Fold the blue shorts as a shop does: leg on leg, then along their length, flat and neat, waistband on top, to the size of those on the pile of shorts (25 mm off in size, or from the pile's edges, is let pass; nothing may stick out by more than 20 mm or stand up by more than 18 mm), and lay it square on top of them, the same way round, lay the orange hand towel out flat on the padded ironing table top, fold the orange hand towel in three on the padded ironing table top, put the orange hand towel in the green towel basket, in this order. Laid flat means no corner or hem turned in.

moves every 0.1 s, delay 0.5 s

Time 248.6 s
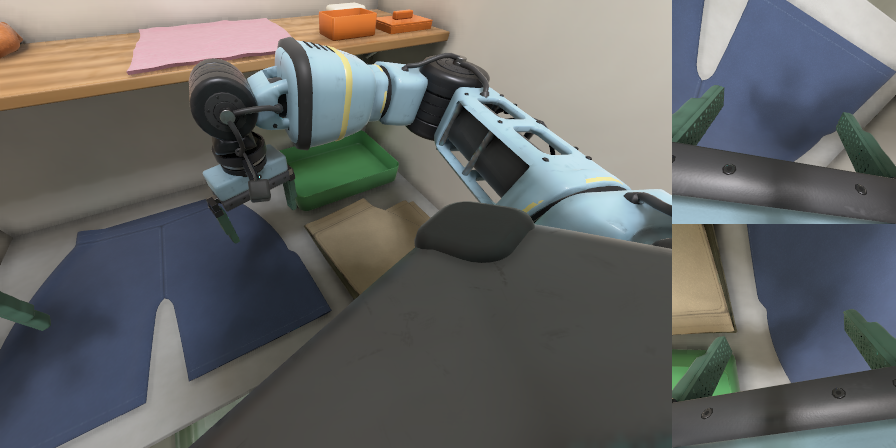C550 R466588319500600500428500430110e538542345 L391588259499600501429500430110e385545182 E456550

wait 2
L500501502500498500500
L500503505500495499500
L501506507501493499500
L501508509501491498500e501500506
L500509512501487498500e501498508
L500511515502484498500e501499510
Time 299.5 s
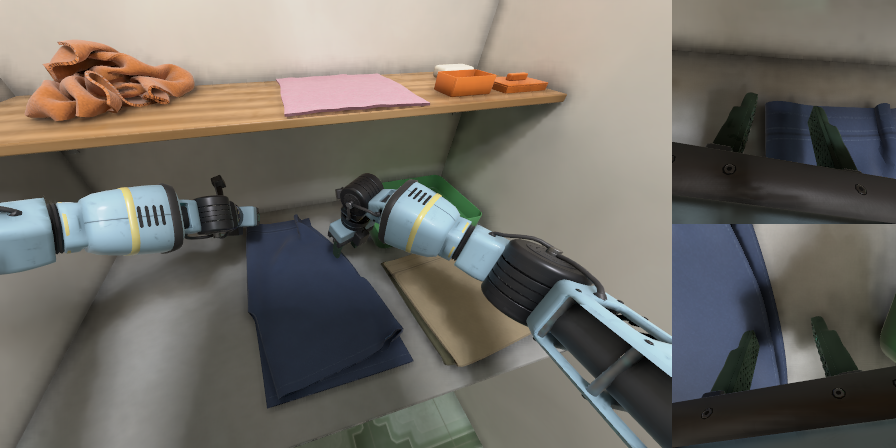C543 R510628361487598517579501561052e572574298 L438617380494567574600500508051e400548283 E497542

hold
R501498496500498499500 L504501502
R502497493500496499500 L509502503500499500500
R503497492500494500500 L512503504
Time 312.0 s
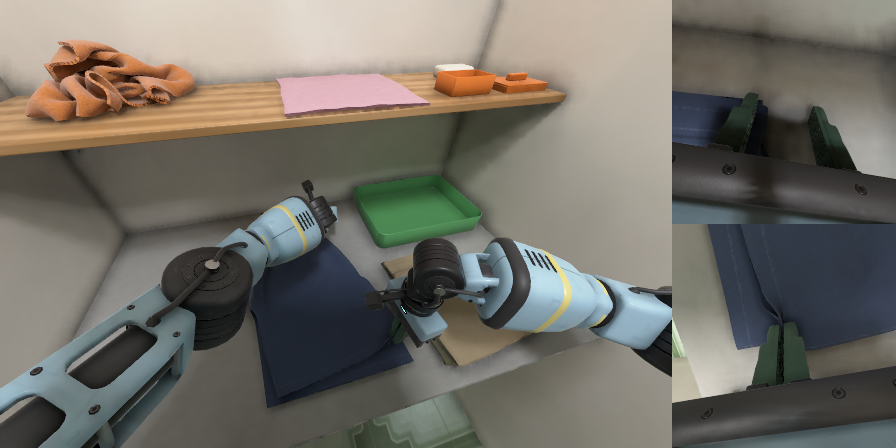C543 R535632302487599494461500592003e615579281 L487630397489567574599500514050e463571288 E497542

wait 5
R500500499
R500499497
R500498495
R500498495
R500498495
R500499494
R500499493
R500500492
R501501492
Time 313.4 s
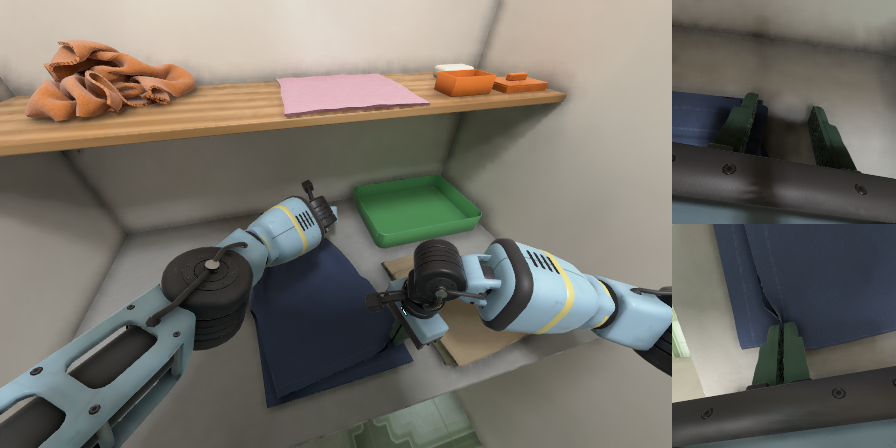C543 R535631300487599494461500592003e615579280 L487630397489567574599500514050e463571288 E497542

R501501492
R501501493
R500501494
R500501494
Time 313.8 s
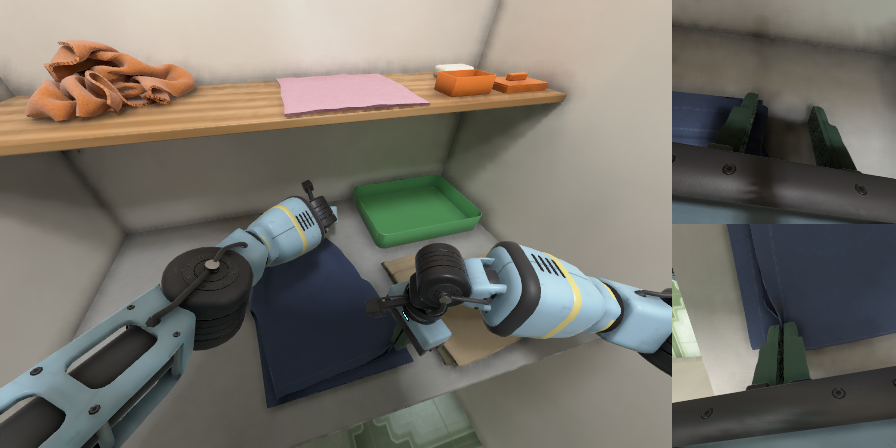C543 R535631297487599494461500592003e616579280 L487630397489567574599500514050e463571288 E497542

R501502495
R501501497
hold
hold
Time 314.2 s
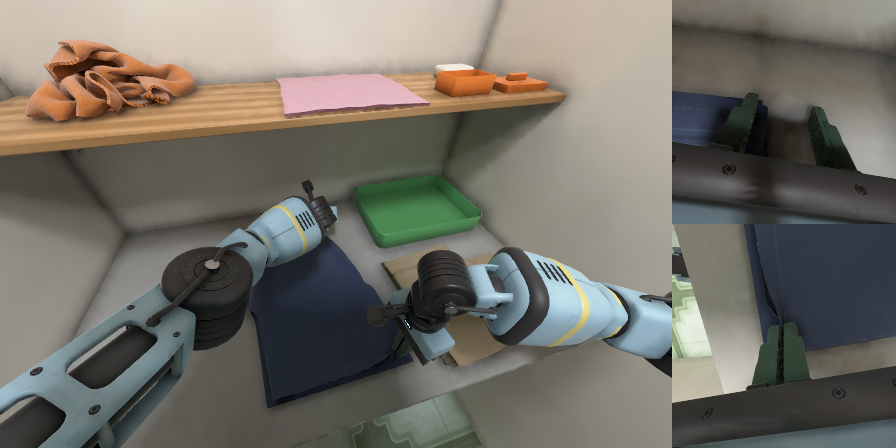C543 R535631294487599494461500592003e617579279 L487630397489567574599500514050e463571288 E497542

hold
hold
R501501498500500500510 L500499500
R501501495500500500521 L500498500
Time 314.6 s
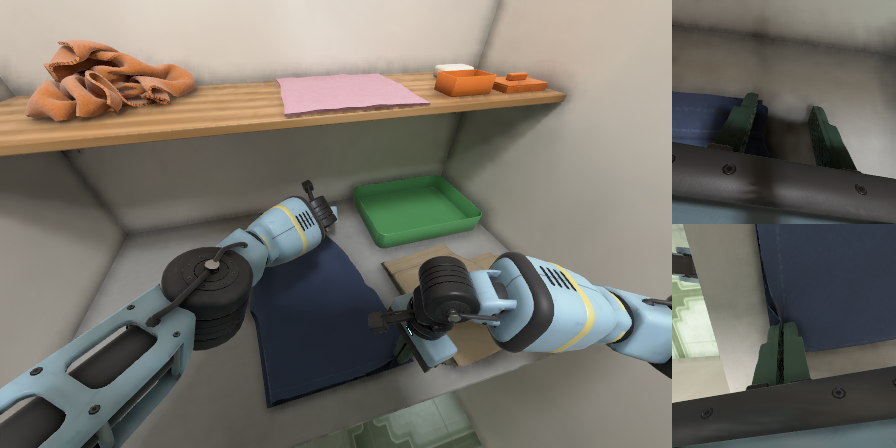C543 R536631292487599494461500592003e617580278 L487630397489567574599500514050e463571288 E497542

R502501494 L500497499
R502501494500500500506 L500495499
R502502493 L499495499
R502502493 L499495498
R502502494 L499495498
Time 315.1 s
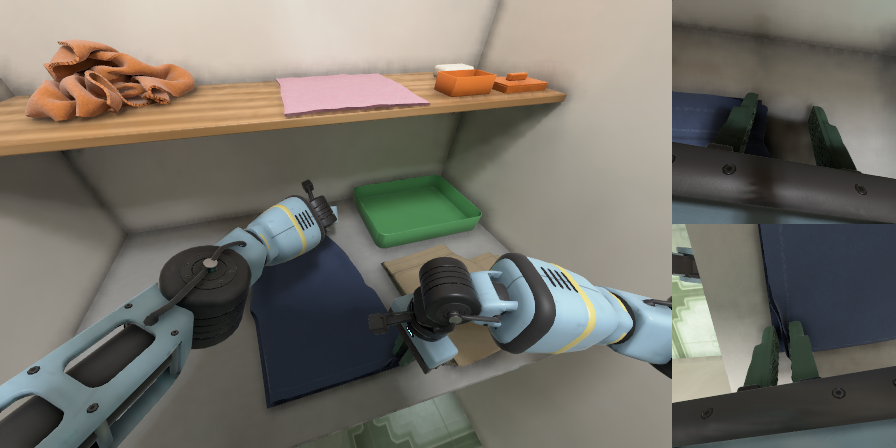C543 R536632291487599494461500592024e618580278 L487630397489567574599500514050e462570289 E497542

R501502495 L499495498499501500500
R501502497 L500496497
R500501498500500500503 L499495497500501499500
R500497499 L499496495500502499500
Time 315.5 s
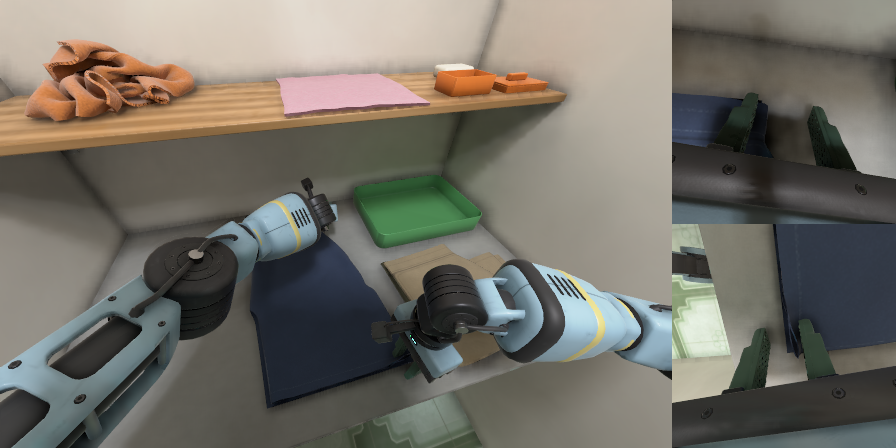C543 R537632288487599494461500592030e619580276 L487627396490567574599500514050e457568291 E497542

R500492500 L498497494499503500500
R499490502 L497496493499504500500
R499491503 L495496491498504499500e478487503
R498490504 L493497488498505499500e475485503
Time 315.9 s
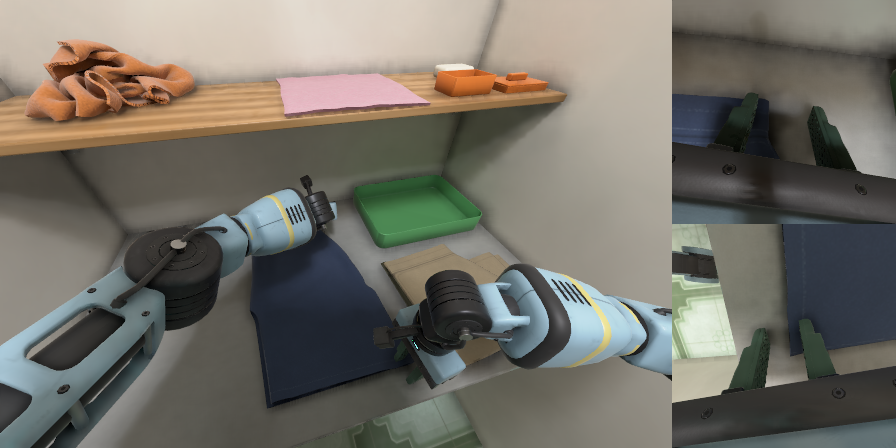C543 R537632287487599495461500592033e620580276 L486625395491567574599500513050e453565292 E497542

R498489505500499500503 L493496486498506499500e471487501
R497488506 L492497485498506499500e471489500
R497488507e497492507 L491496484498507500500
R497489507 L490497482497508500500
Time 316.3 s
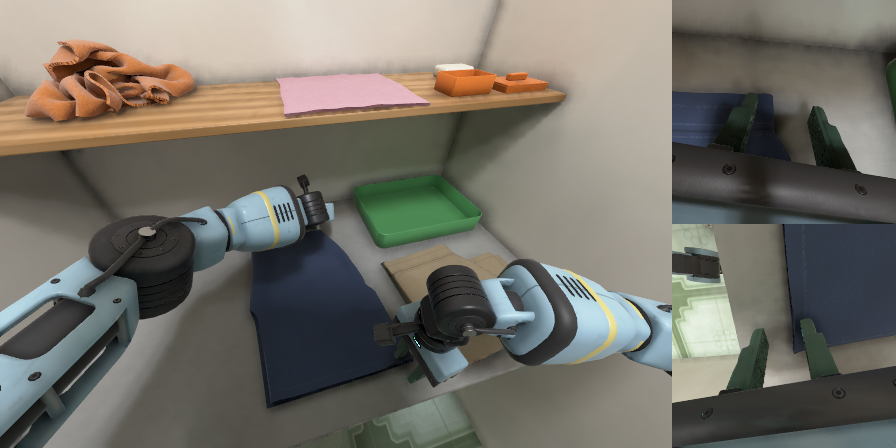C543 R537629288487599494461500592033e619579277 L485624391495568573600499507050e444560293 E497542

R497490507500500500504 L489497480497509500500
R496493508 L489498479496510500500
R496495509 L489498479496511500500
R495497510500501500500 L489497479496511500500
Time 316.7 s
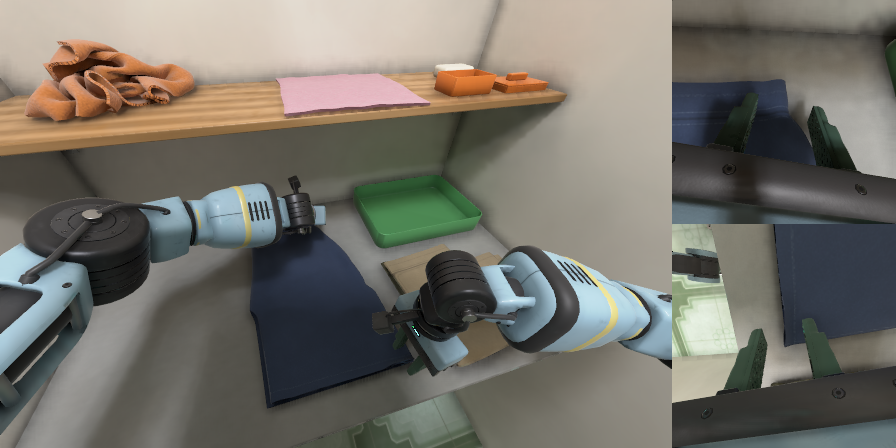C543 R536623290487599494461500592036e618576279 L482622385503570571600498498050e431554293 E497542

R495499511 L490498478496511501500
R494499512 L491498479496511502500
R495499513500501500503 L491499479495512502500e482486492
R494499513 L492500479495513503500e486485493
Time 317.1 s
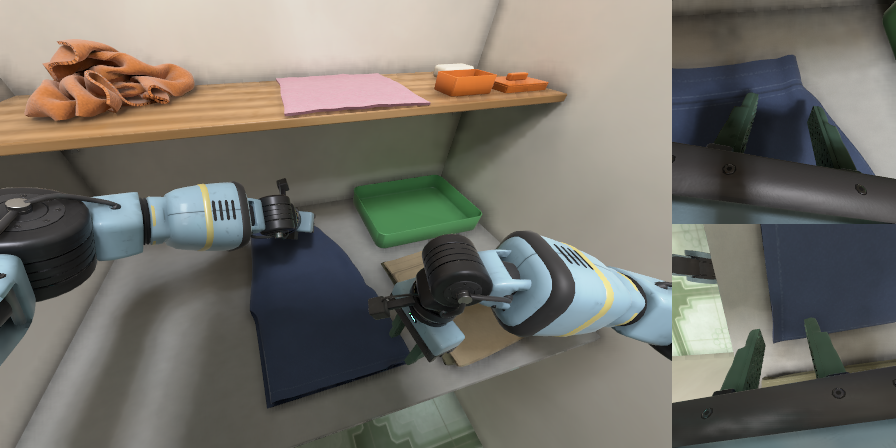C543 R534620294487599494460500592040e616574282 L477620376513573567599498483050e418550291 E497542

R493499513 L493500480495513503500
R493500515500501500500 L494500480494513504500
R493500515500502500500 L493500480494512505500
R493499515 L494500480495513505500
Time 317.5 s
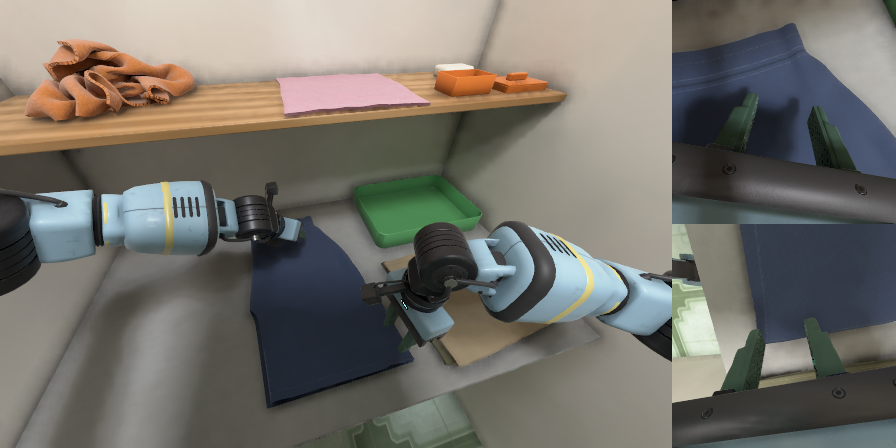C543 R532620299487599494462500592042e613574284 L473620366522578559594499466050e408545287 E497542

R493499516501501500503 L494501480495513505500
R492499517501502500500 L494500480495513505500
R492499516 L494500481495512506500
R492499517500502500500 L495500480495513506500
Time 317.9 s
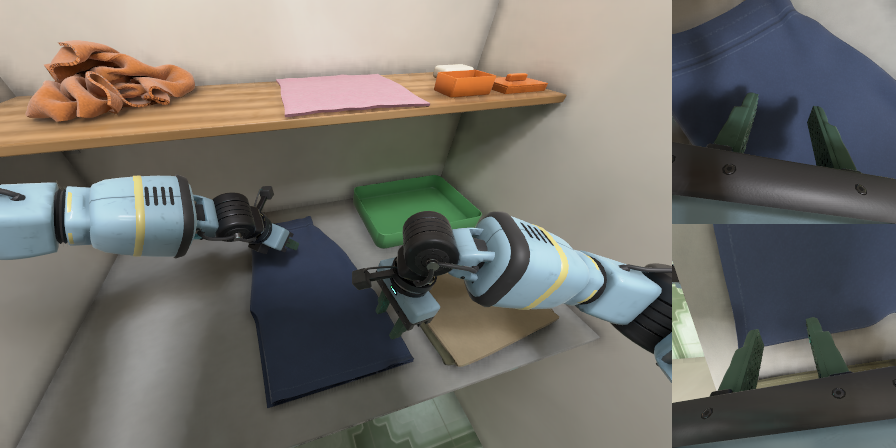C543 R528620305487599494463501593043e609574287 L470620357527584547586501448050e403541284 E497542

R492500517 L495500481495512506500e496495497
R491500517500501500500 L495500481495512506500e498494498
R491499517501501500500 L495500482495512506500e498496498
R492499517501502500500 L495500483495511505500e498496498
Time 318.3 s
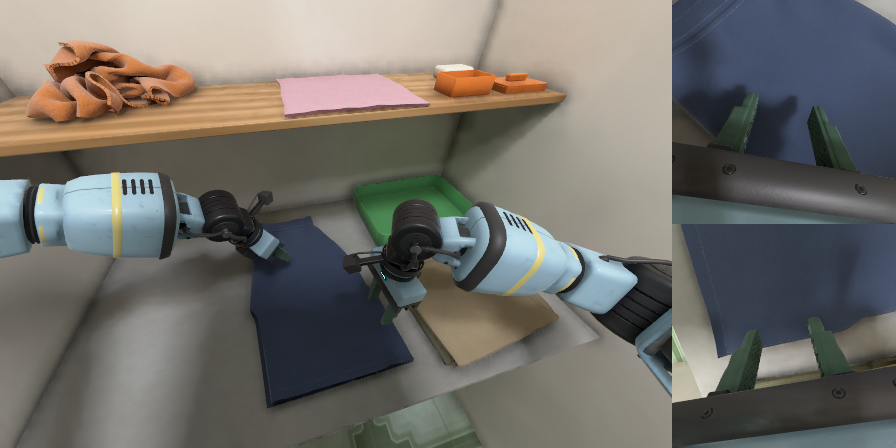C543 R525619313487599495465500594046e604574289 L467620348528589536574504433050e399539282 E497542

R492500516500502500503 L496501483496511505500e499497499
R492500516 L496500483496510506500
R492499516501501500500 L496500484496510505500
R492500515 L496500485496509504500
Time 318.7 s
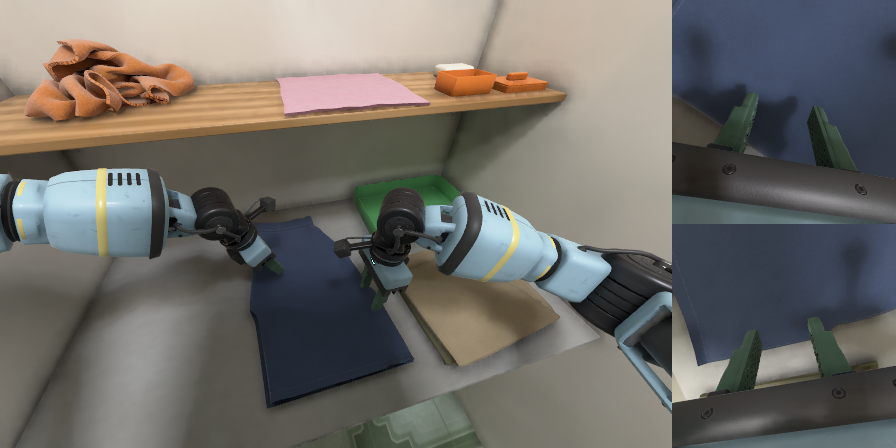C543 R521619320487599495467500595046e598573292 L465620340525594524559504420050e398537281 E497542

R493501515500501500500 L496501485496508504500
R493500514500501500500 L497500486497508504500
R494499514 L497500487497508504500
R494500512500501500500 L497500489497507504500
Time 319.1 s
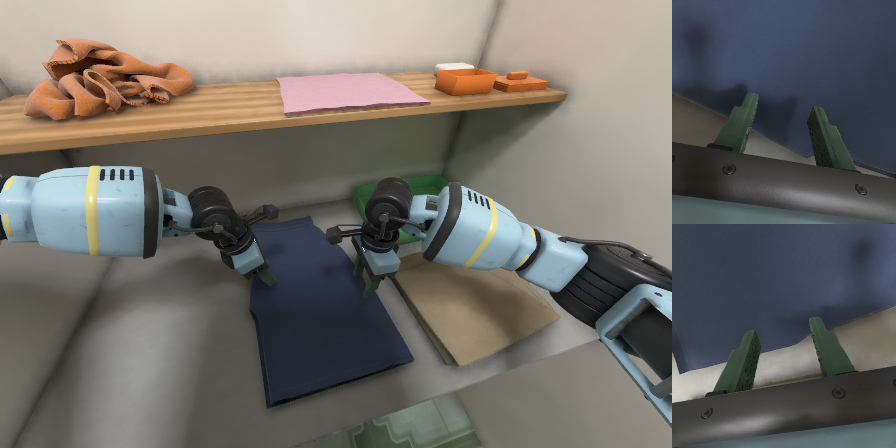C543 R517618327486599496469500595049e593572295 L463620332521597514545503411050e397535280 E497542

R494500510 L498500490497507503500
R496500506 L499500493
hold
hold
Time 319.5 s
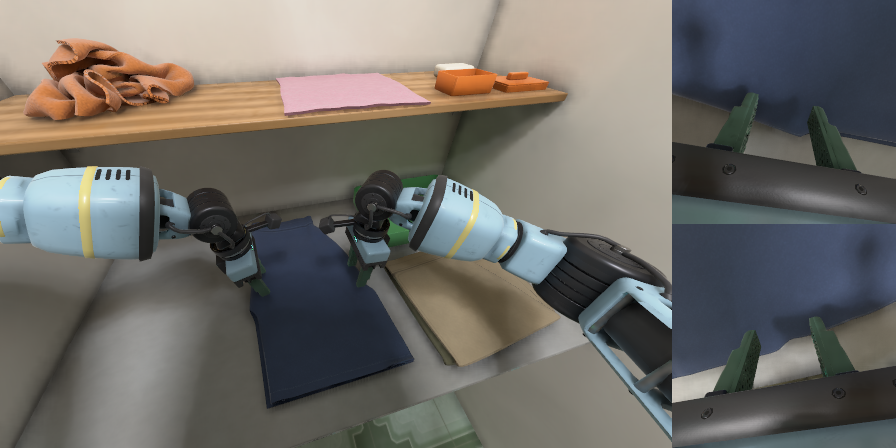C543 R514618333487599496470500596049e587571296 L462620326516598507534501406050e397534279 E497542

hold
R499500501 L499500501
R497500501 L497500501 B499498499
R495500501 L495500501 B499496499
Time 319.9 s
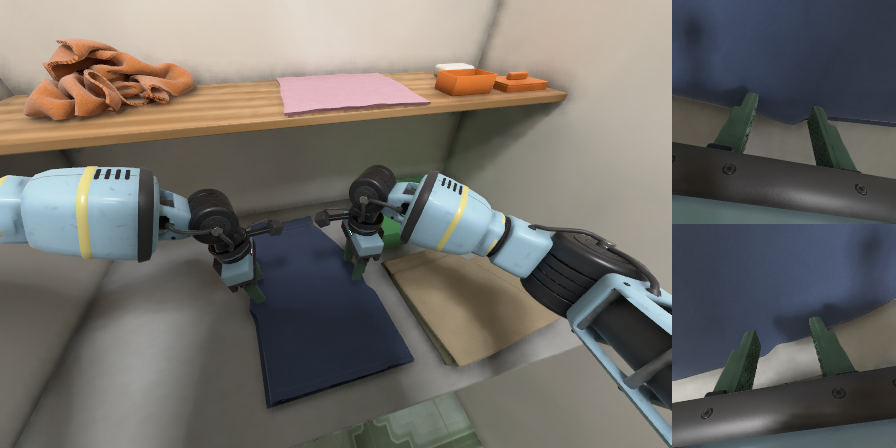C543 R513618336487599496471500596049e584571297 L461620323514599504528499404050e397534279 E497542

R494500501 L494500500 B498495499
R492500503 L492500501 B497493498
R489500503 L489500502500499501500 B497491497
R487500503501499500500 L487500502 B496490497
R486500504 L486500503 B496489496
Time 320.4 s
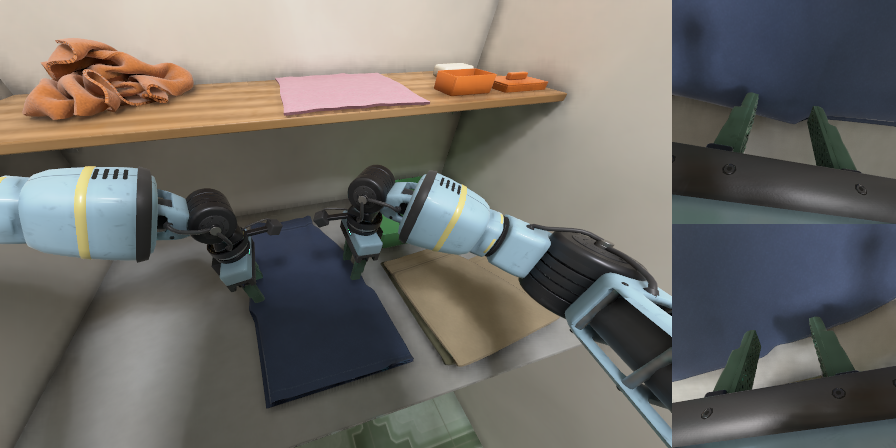C543 R512618336487599496471500596049e584571298 L460620323514599504528499404050e396534279 E497542

R483499504500499500500 L484500502500499500500 B496488496
R482499504 L483500502e490498492 B495487496
R482500504500499500500 L482500503e492498493 B494486496
R481500504 L482500503500499500500 B494485495
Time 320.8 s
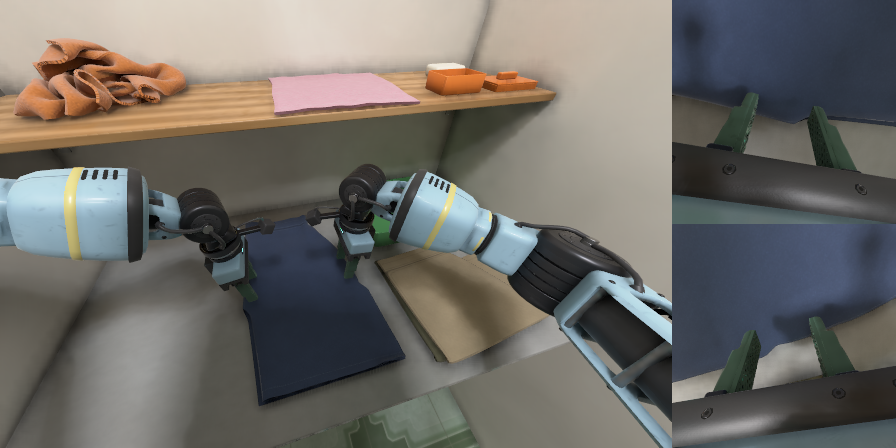C543 R507619338487599496471500596049e578570298 L455620324513599504529500404050e393534277 E497542

R481500504 L482500502 B495485495
R481501504500499500500 L481501503500499500500 B495486495
R480500505 L481500504 B495486496
R481500504500499500500 L482500502500499500500 B494486496
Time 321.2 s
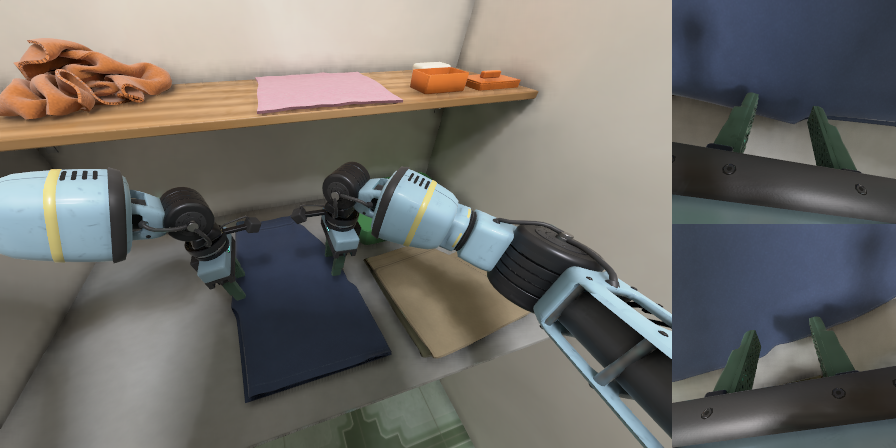C543 R499619340487599496469500595049e570569299 L448620325513599504530500405050e390534274 E497542

R482500503 L483500502500499500500 B494486496
R484499503501499500500 L484500502500499500500 B495487496
R485499504 L485500502 B496488496
R486501503 L486500502 B496490496
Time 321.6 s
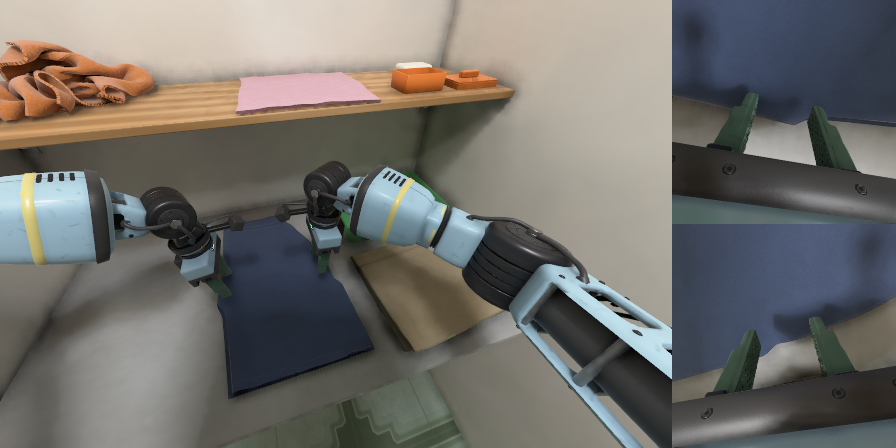C543 R491619342487599495469500595049e560568299 L439620327513599504531500405050e385536271 E497542

R488501502 L488500502500499500500 B497491497
R490499502500499500500 L490500501 B497492498
R492499502 L492500501 B498494498
R494500501 L495500501 B498496499
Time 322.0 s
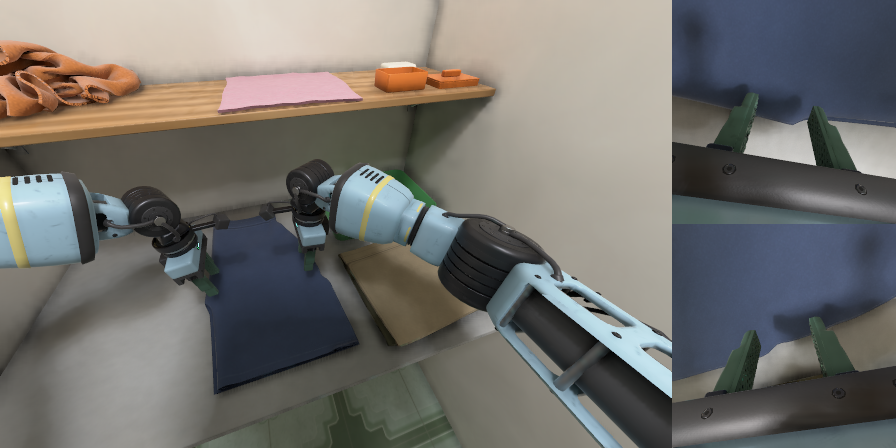C543 R483619343487599496467500594049e551566299 L432620327514599504532500405050e382537268 E497542

R496500501 L497500501 B499498499
hold
hold
R500503500500500499500 L499503500500500501500
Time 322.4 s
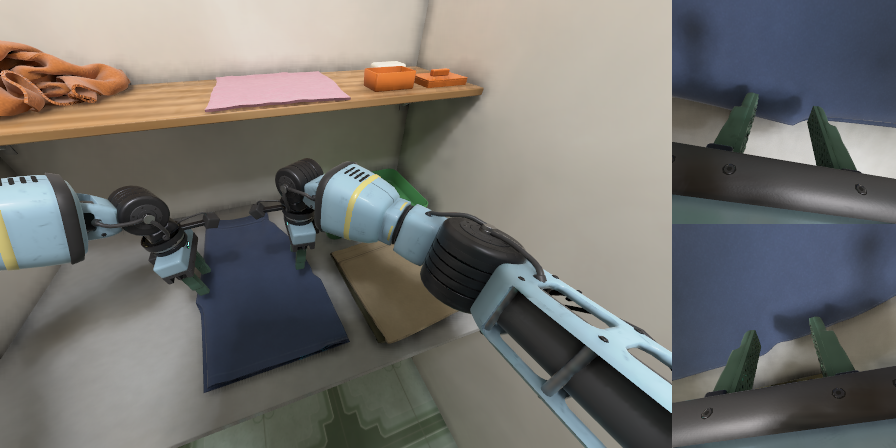C543 R479619344487599495466500594049e545565297 L427620328513599504533500406050e380537266 E497542

R501506500 L499505498
R501508500501500498500 L499507497499500502500
R502509501501500498503 L498508498499500502500
R501511501501500498500 L498509498499500503500
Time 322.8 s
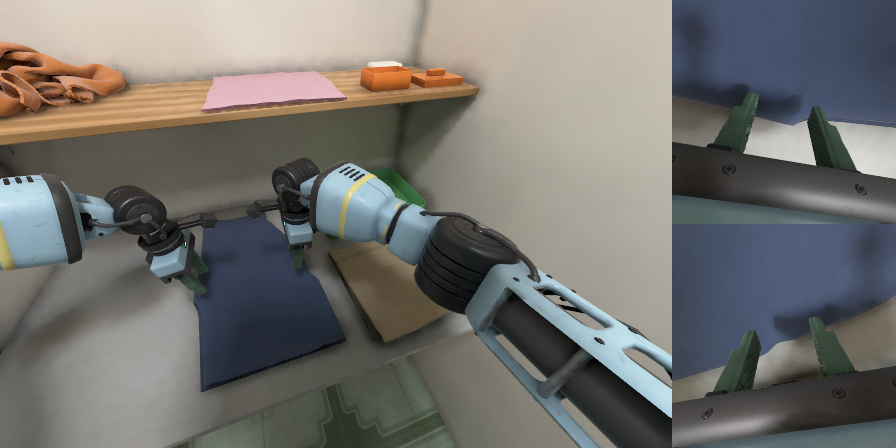C543 R478619344487599495466500594049e544564297 L427620328514599504533499406050e380538266 E497542

R502512501501500497500 L497510497499500503500
R501511500501500497500 L498510497499500503500
R502511500501500497500 L498510497499500503503
R502511500 L498509497
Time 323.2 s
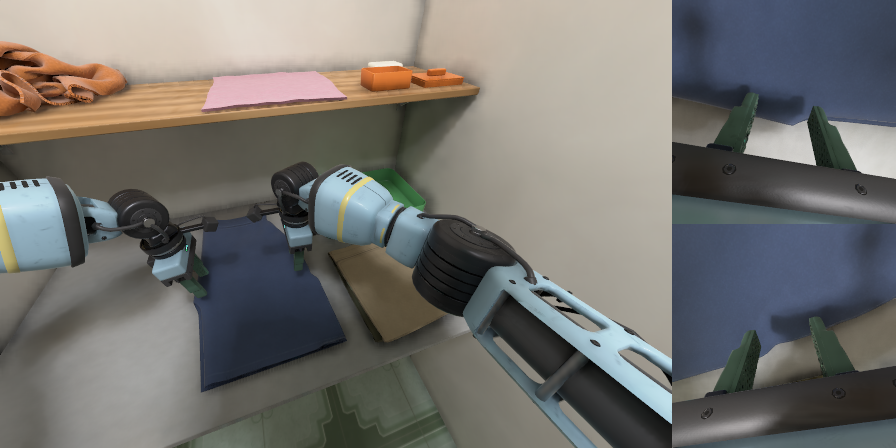C543 R478622344489599496466500594052e542565296 L426623327511599503533500406050e381538266 E497542

R501509501501500498500 L498508498500500502500
R501508501501500498500 L498507498499500502500
R500506500 L498506498499500502497
R501504500500500499500 L499504499500500501509
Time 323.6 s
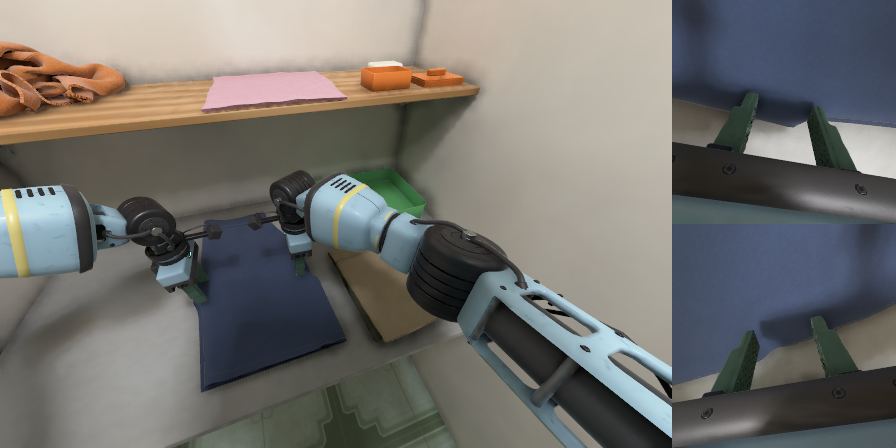C543 R479627345494600498466500594052e540567295 L425628326506600502533500406053e382539268 E497542

hold
hold
hold
hold
